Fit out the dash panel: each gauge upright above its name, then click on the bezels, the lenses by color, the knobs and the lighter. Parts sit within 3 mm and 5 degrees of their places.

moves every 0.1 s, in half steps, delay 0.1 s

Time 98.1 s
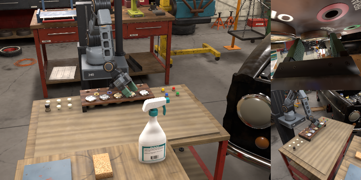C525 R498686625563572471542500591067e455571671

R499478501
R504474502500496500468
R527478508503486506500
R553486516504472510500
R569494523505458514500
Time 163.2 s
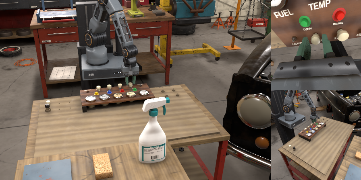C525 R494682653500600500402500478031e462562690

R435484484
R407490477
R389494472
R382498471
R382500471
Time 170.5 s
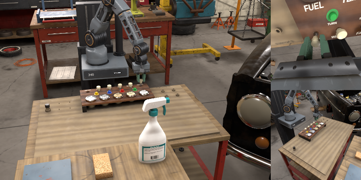C525 R510681656500600500402500479022e469564691

R500508503
R501510501
R500510500
R500510500
R500512500500500497500
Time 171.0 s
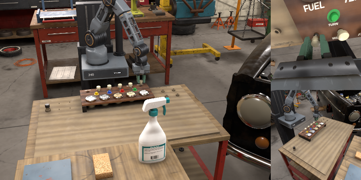C525 R510683656500600500402500479022e470565690

R500512500
R500510500
R500510500
hold
R501510501
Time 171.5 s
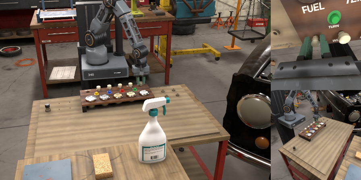C525 R510685656501600500402501479022e471566689

hold
hold
R500506500500500500515
R500502500500500500509
hold
hold
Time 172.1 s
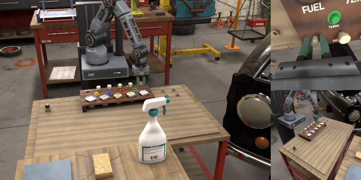C525 R510685656501600500402500479026e471566689

hold
R500498500
R500492500
R500484500
R500476500
R493472498500500500512
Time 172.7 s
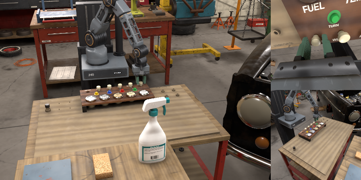C525 R510684656501600500402501479031e470565690

R466476488
R436482475501500501500
R409490465
R394496460
R385498457
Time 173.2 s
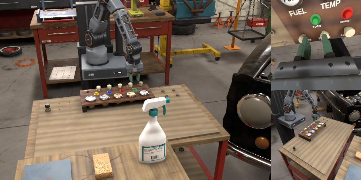C525 R498678651501600500402501479031e461561691

R384500455
R384500455
R385500457
R384500455
R384500455498500504500
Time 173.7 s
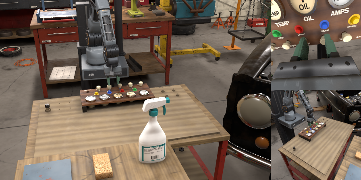C525 R467678639501600501402501479043e448560688

R384500455
R384500455
R384500455
R384500455
R384500455
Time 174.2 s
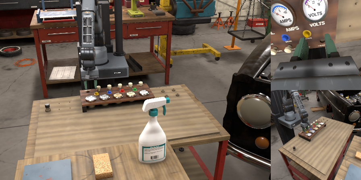C525 R436678627501600500402501479043e436562681

R384500455
R385500454
R385502454
R384506455
R388514457
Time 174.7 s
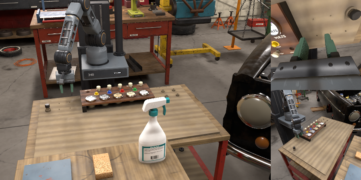C525 R405678615501600500402501479043e423568673

R404524462
R425532469
R454534480
R479530492
R494516497
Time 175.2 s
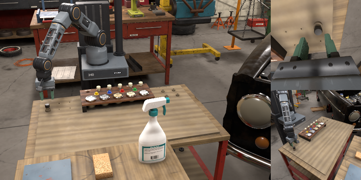C525 R382684606501600500402501479043e411580665

hold
hold
R500512497501498501500
R499524496
R499530496500500500500
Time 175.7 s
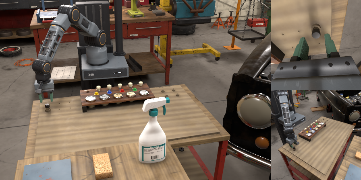C525 R381687605500600500402500478043e410582664

R500530497500500500468
R500526500500500500500
R500520500
R500512500
hold
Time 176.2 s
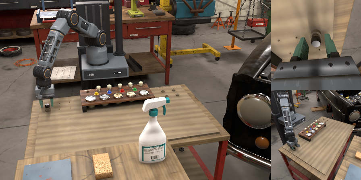C525 R381695605500600500402500478043e409586661

hold
hold
hold
hold
R500488500
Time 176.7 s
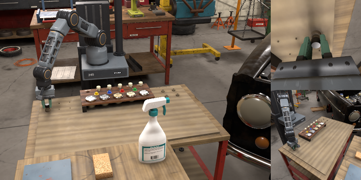C525 R381695605500600500402500478024e409586660

R500478500
R500468500
R503462503
R517454512
R537450525
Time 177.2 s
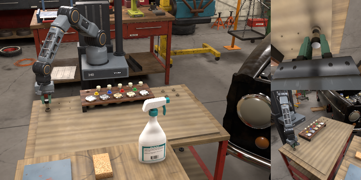C525 R382688605500600500402500478024e410583663

R564458542
R585470555
R597484562
R598492564
R598498564
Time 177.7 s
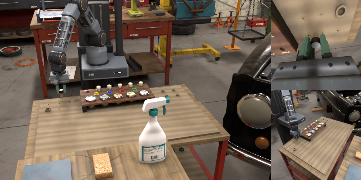C525 R402679619499600500402499478024e421569674

R597502562
R590504558
R580504551
R564504542
R549506531
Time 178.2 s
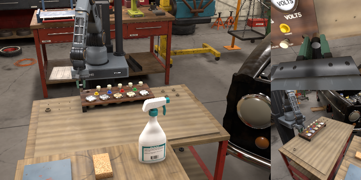C525 R426679634499600500402499478024e432561684

R533508521
R519508512
R508504506
hold
hold
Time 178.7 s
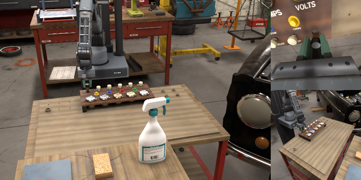C525 R432681639499600500402500478024e435559686

R500500497
R502504496499500499500
R503508494
R502510496
R500510497
R500510500
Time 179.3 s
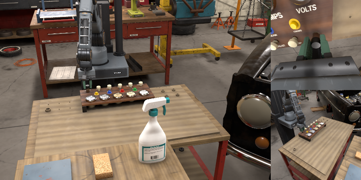C525 R432682638500600500402500478024e435560684

R500510500
R500510500
R500510500
R500512500
R500512500
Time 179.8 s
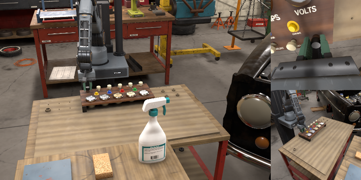C525 R432685638500600500402500478024e435562682

R500510500
R500510500
R500510500
R500510500
R500510500
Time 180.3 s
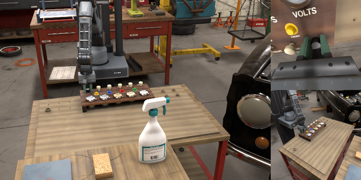C525 R432688638500600500402500478024e435563679

R500510500
hold
R501510499
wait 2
R500506500500500500514
R500504500500500500508
hold
